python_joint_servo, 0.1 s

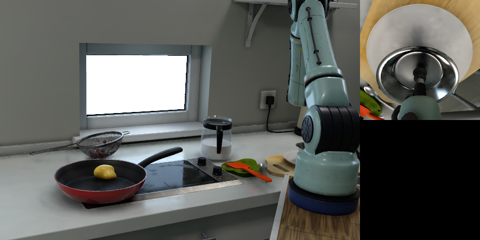R joints 67 36 -13 118 18 27 -9, 289 -515 52, 0 0 -100, -100 -9 0, 0. Camera 318 1025 497, 29 -93 -23, -95 -30 5
arm.servo_j([1.175, 0.633, -0.233, 2.068, 0.309, 0.469, -0.163])
arm.gripper.move(0.000)

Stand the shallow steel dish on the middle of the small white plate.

arm.servo_j([1.180, 0.639, -0.230, 2.067, 0.311, 0.463, -0.166])
